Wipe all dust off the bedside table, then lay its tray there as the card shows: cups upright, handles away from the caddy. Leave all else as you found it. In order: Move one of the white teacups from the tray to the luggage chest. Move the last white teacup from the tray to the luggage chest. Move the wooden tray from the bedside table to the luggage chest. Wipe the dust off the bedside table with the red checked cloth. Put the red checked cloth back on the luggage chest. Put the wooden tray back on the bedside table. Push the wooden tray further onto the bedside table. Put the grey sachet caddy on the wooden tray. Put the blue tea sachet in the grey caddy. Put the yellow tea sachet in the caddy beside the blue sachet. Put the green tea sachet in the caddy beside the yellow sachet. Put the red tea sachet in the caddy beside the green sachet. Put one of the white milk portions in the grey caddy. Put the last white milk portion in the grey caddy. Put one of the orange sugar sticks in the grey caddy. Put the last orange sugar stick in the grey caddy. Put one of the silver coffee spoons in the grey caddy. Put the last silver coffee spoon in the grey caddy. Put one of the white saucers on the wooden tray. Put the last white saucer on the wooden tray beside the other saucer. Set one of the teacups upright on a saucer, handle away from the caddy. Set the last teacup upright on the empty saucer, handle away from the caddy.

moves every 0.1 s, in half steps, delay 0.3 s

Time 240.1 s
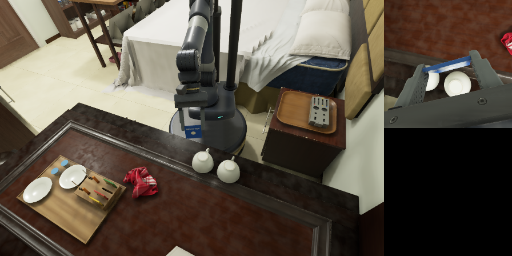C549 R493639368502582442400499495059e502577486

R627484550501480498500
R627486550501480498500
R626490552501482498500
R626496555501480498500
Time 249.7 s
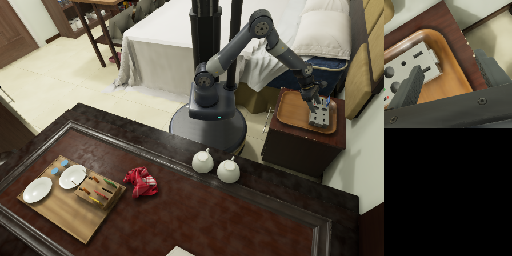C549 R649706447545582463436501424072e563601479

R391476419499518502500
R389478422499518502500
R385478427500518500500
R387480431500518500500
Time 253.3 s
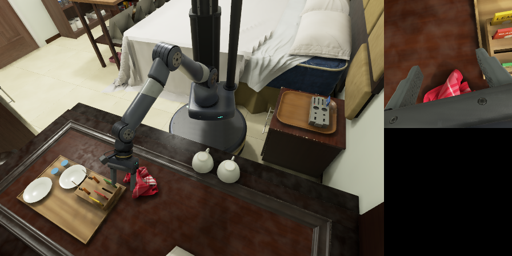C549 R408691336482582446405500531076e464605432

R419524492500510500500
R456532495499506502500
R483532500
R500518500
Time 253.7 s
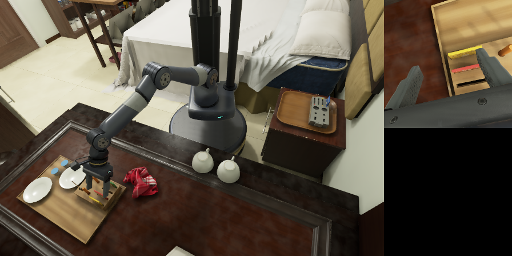C549 R383694332477582448409501542076e451622426

hold
hold
hold
hold
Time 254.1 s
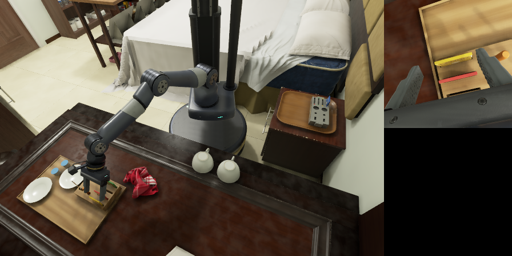C549 R379699332475582448410500543076e447629424

hold
hold
R503498502
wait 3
R494508498
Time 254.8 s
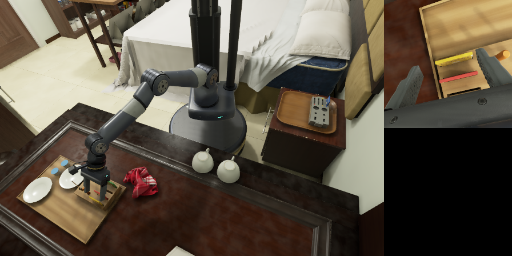C549 R380699332475582448410500543076e448629424

R486520495
R486530495
R491532496
R494530498
R497526500
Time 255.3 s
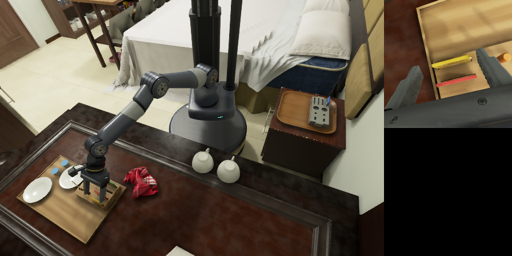C549 R378702331475582449410500543076e446632423

R499514502
R500508503500500500479
R500502503
hold
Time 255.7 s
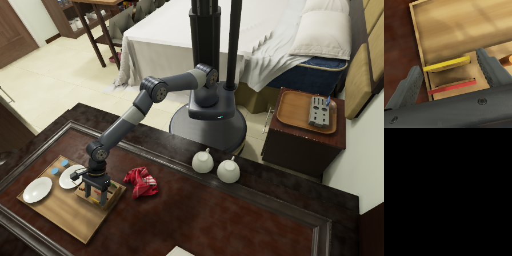C549 R377709331475582448410500543076e445637422

R502500501
hold
hold
R500496500
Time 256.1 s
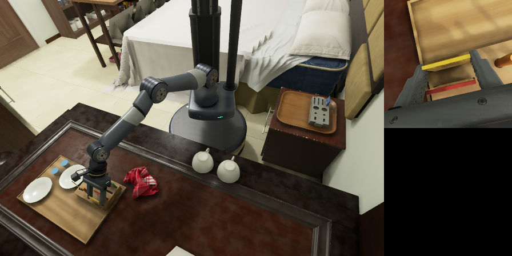C549 R377710331475582448410500543059e445637422

R502484501
R502468501
R502450501
R503446502
R504448505
R504464508
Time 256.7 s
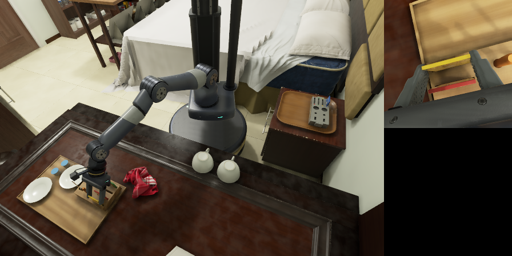C549 R377707331475582448410500543059e445636422

R501480506
R500492503
hold
hold
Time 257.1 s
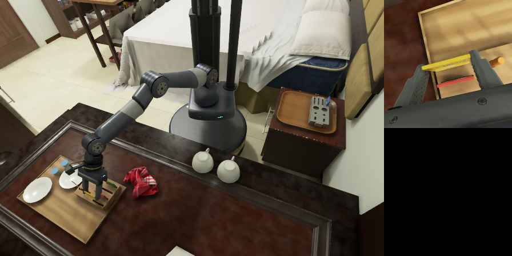C549 R377697332475582448410500543059e446631424

R515488504500498500500
R532476507500496500500
R551460508500494500500
R569450512500492500500
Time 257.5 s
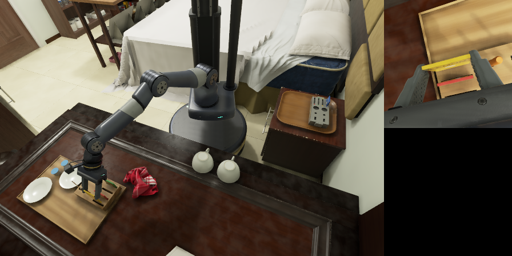C549 R378696332475582449410500543059e446630424

R588436516500490500500
R603428520500488500500
R610424523500486500500
R611430525501484498500
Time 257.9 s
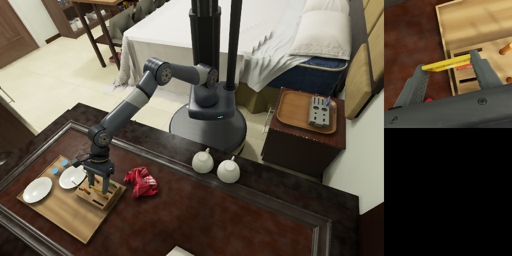C549 R390688334478582447408500539059e453618427

R616432525501484498500
R618434523501484498500
R616434525501484498500
R615436526501484498500
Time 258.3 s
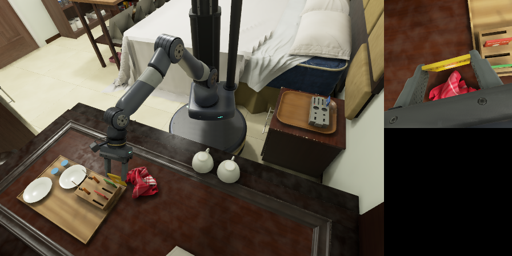C549 R416671340484582445404500527059e470596439

R618440529500484500500
R620446530500484500500
R619448531501484498500
R618448533501484498500
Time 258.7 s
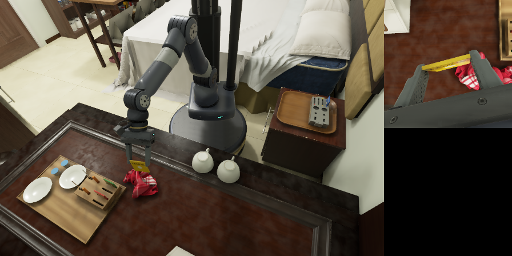C549 R442657345490582443401500516059e484586451

R618450536501484498500
R618454539501482498500
R620460540500482500500
R623464542500482500500
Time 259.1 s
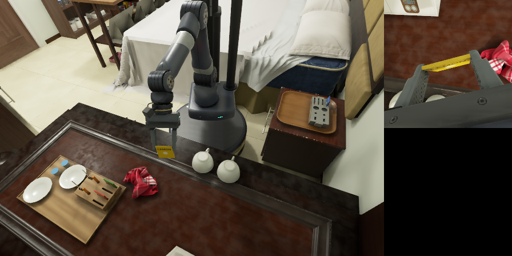C549 R464648352496582443400500506059e492581461

R626468545501482498500
R631470545501482498500
R627474547501482498500
R622478551501482498500
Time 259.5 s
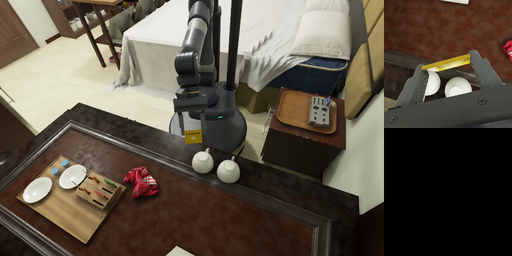C549 R490639361503582443400499493059e500577475

R622482554500482497500
R622488557501482498500
R624492558501482498500
R621496555501482498500
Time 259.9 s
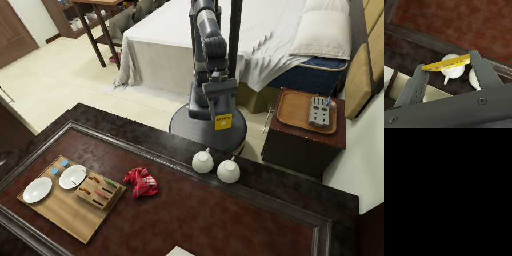C549 R520634374512582444402500479059e501577490

R618500559501482498500
R619506561500482500500
R616512565500482500500
R617516567501482498500
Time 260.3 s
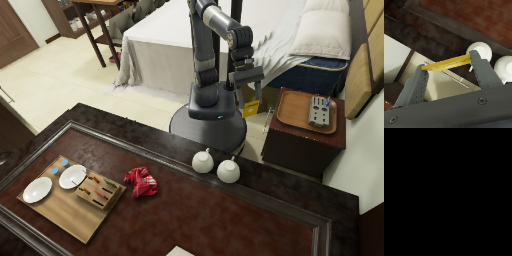C549 R543633385518582446405500468059e499577493

R614518568501480498500
R610522567501480498500
R611528568501482498500
R610536570501484498500
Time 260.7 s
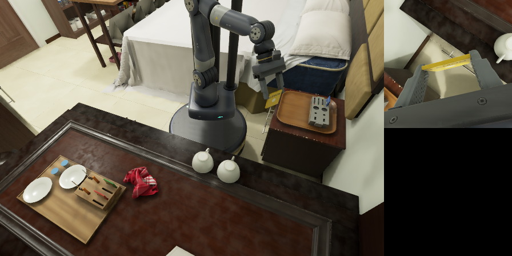C549 R568636400525582448410499456059e497577492

R612540571501482498500
R612542571501482498500
R609546571501482498500
R608550573501484498500
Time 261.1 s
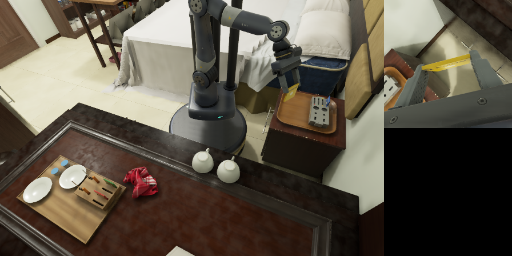C549 R591642415531582452416499445059e501577487

R602552574501484498500
R600556577501484498500
R596558575501484498500
R598560573498484499500
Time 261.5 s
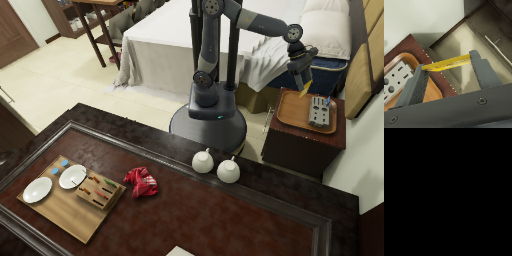C549 R614653431537582456424500435059e514578482

R594562571498484499500
R592566571501484498500
R589570572501484498500
R586572572501484498500
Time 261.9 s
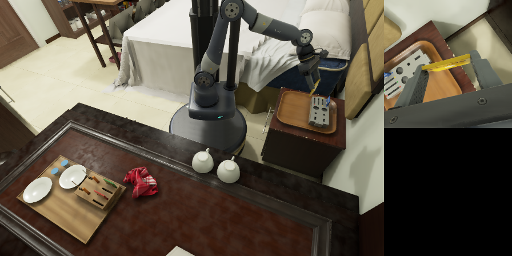C549 R635665447542582461432499427059e532582481

R585572574501484498500
R582574574501486498500
R581578576500486500500
R578580576500486500500
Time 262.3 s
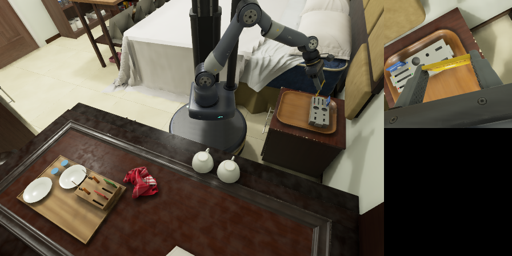C549 R654681463546582466441500419059e550591484

R576582575501486498500
R573584572500486497500
R572584571500486497500
R568582569501488498500
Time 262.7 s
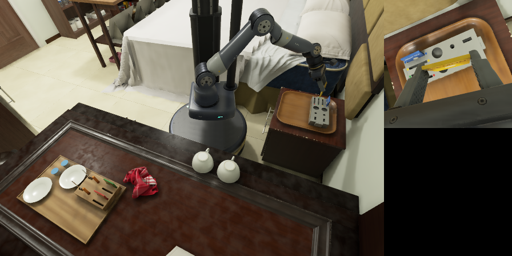C549 R671697480549582471449500414059e567604491

R555576554501490498500
R540570540500492500500
R521554518
R505538506
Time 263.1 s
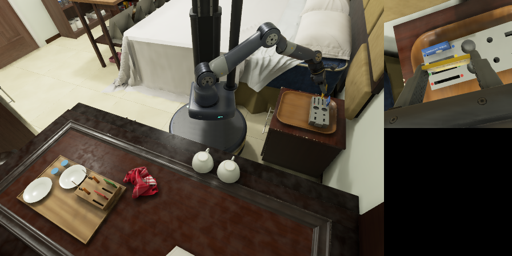C549 R686717497552582476458500409059e583628499

R499520502
R500506500
hold
hold
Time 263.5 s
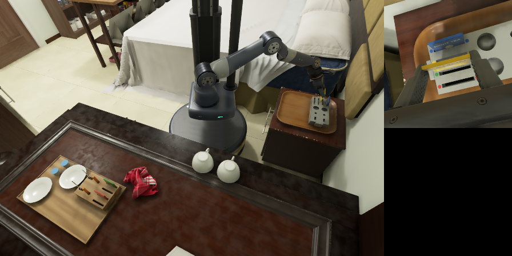C549 R689726499552582477460500409059e586635501

hold
hold
R497500498
R495500496
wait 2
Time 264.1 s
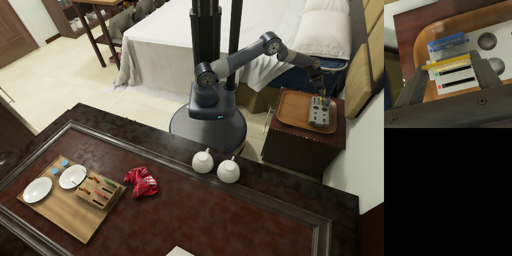C549 R689726499552582477460500409059e586636501

hold
R508500496
R513502492500500497500
R516506489
R516504492
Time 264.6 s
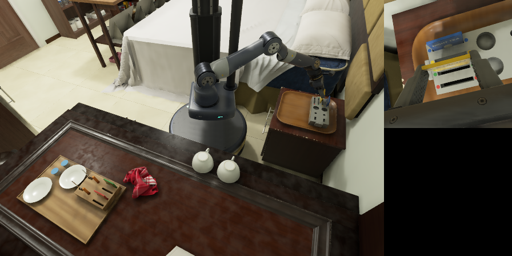C549 R689727499552582477460500409059e586636501

R511506496
R504506498
hold
hold
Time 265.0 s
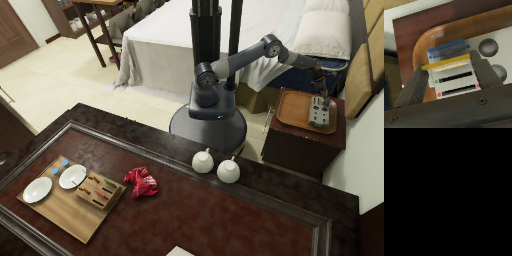C549 R692728498553582477459500409059e587640500

hold
R497500500500498500500
hold
hold
R500500500
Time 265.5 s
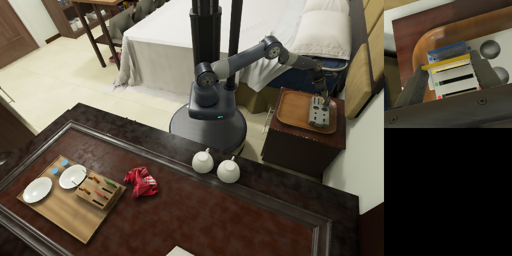C549 R693729497553581477460500409059e588641500

R500508500
R497514500
hold
hold
hold
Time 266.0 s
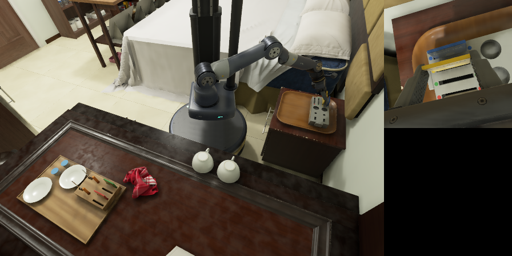C549 R693730498553582477460500408059e588642500

R500510500
R501522498500500497500
R500526497
R498520496
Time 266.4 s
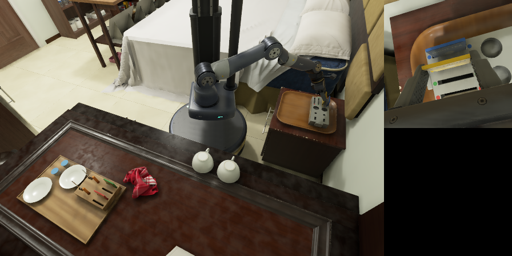C549 R693731498553581477460500408059e588642500

R497514498
R498506499500500500515
R500502500500500500513
hold
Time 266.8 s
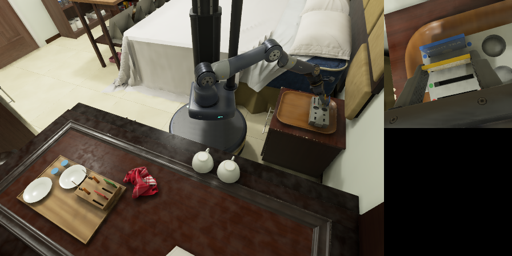C549 R693737497554581477460500408059e589645500

R500500500
hold
hold
hold
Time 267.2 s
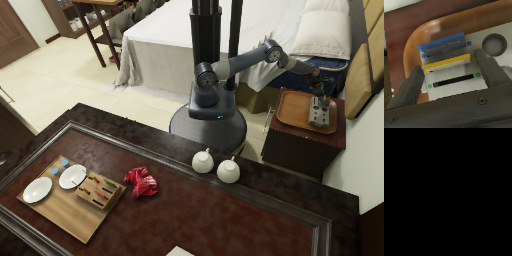C549 R693737497554581477460500408072e589647500

hold
hold
R498480499
R498460496
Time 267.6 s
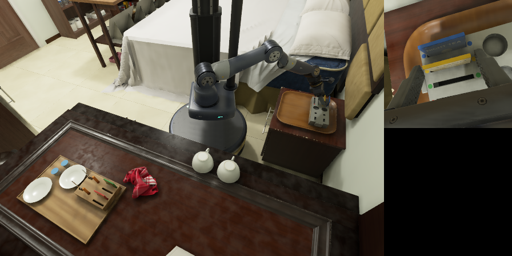C549 R693738497554581477460500408072e589647500

R490444487500504500500
R473442472500506500500
R445450446500510500500
R419466422500514500500
R404472411502516501500
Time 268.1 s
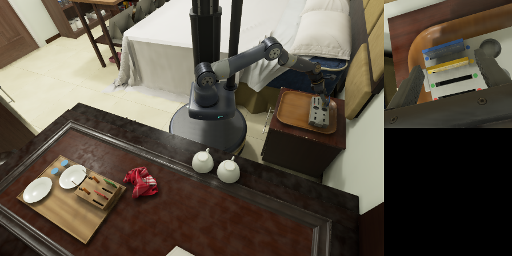C549 R692731496554581476459500409072e588641499

R398472409502518501500
R399468412500518500500
R399466414499518502500
R401466416499520502500
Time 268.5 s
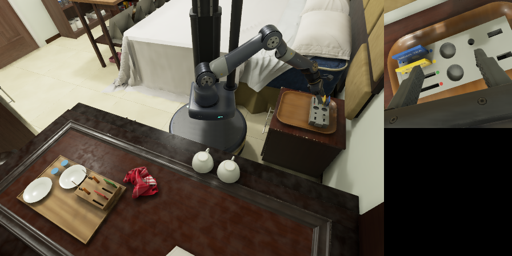C549 R677722481551581472451500413072e580622493

R399466414500520500500
R395468416500518500500
R394470418499518502500
R394470421499518502500
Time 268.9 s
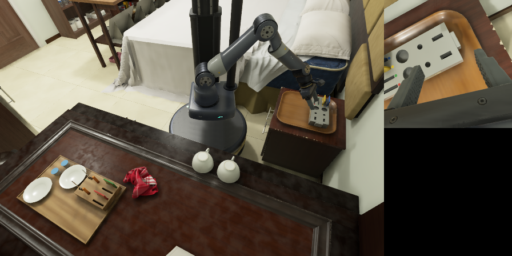C549 R656715462547581465440500420072e569607485

R394468421500518500500
R390466423500518500500
R386466425500520503500
R387470428500520503500
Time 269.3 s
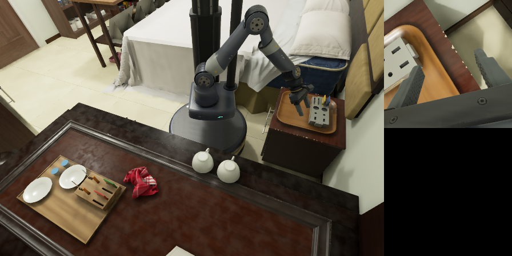C549 R633709444542581459430500429072e556595477

R386474429499520502504
R387476428499518502500
R388476429500518500500
R386476429500520500500
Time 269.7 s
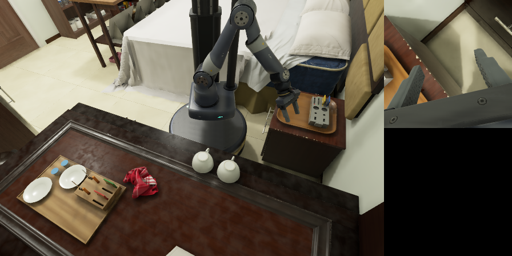C549 R609702428536581454421501439072e540586472

R385476434499520502500
R384476438499518502500
R380474440499518502500
R379476442499520502500
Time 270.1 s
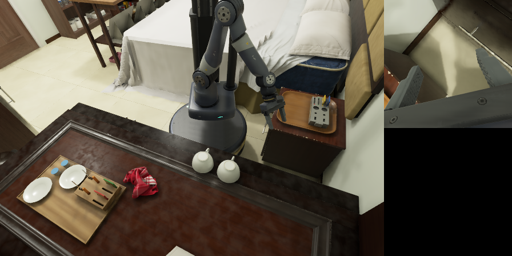C549 R582696411529582450412501452076e522580470

R376478442500520500500
R373480440500520500500
R373478440499520502500
R372478444499520502500
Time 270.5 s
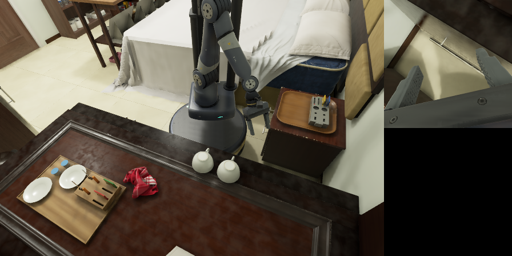C549 R560692400522581446407500462076e513578472

R371480449499518502500
R373486450499518502500
R371490449499520502500
R369492452502520501500
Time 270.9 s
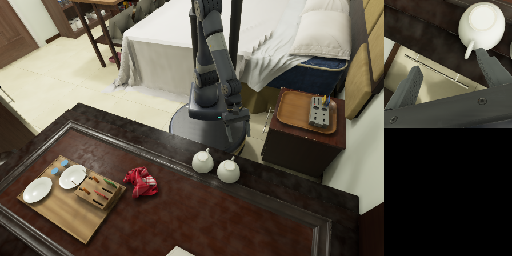C549 R533688388514582444403501476076e506578474

R368492456502518501500
R368494459499518502500
R367498461499520502500
R367498461499520502500
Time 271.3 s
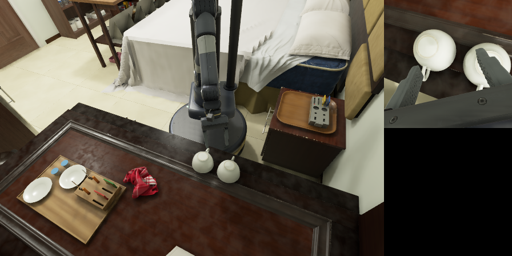C549 R503686376506582443400501491076e500578469

R367496461499518502500
R366498465500518500500
R367500468502520501500
R363502470500520503500
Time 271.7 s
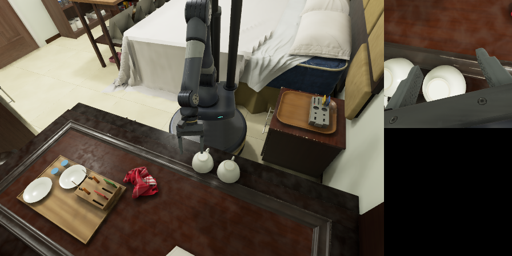C549 R478685369499582442400501503076e495580463

R365504474499518502500
R364508475500518500500
R365512477500518500500
R367516478499518502500
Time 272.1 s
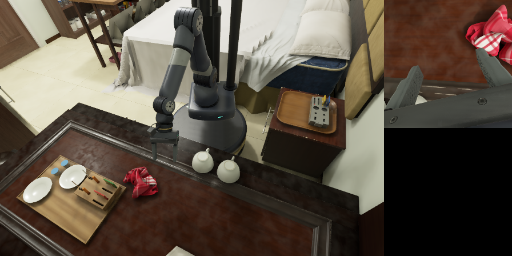C549 R450685362491582444401500517076e485584454

R367518481499518502500
R368520483499518502500
R378522486500518500500
R401530488500514500500
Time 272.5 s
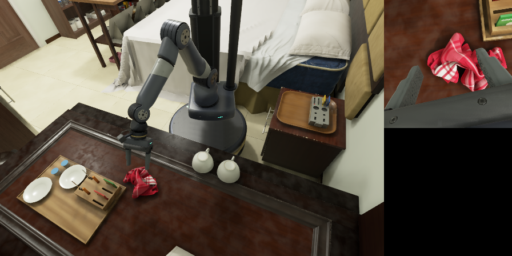C549 R421688356484582445404501529076e472592445

R426536492499510502500
R458538496
R486532499500502503500
R500520500
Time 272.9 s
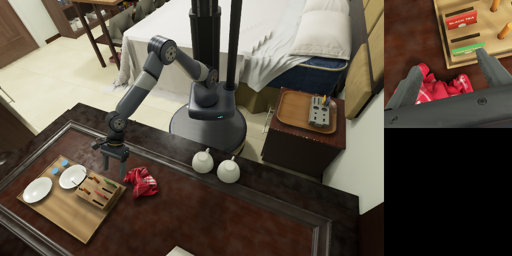C549 R393694353477582448409501542076e456606437

hold
hold
hold
hold
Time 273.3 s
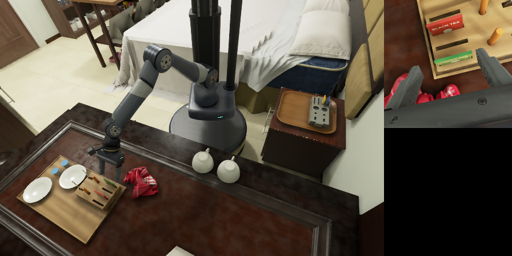C549 R389700352475582448410500543076e454609436

hold
R502498504
hold
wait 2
R492504494498502499500
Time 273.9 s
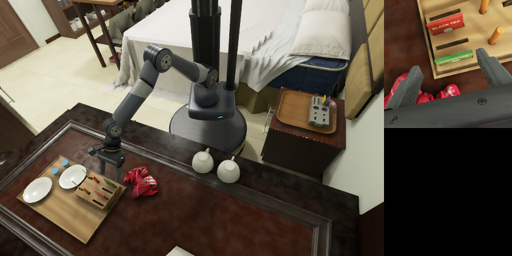C549 R390700353475582448410500543076e454609436

R484512491
R484524491
R486530492
R492530497500502500500
R498524499
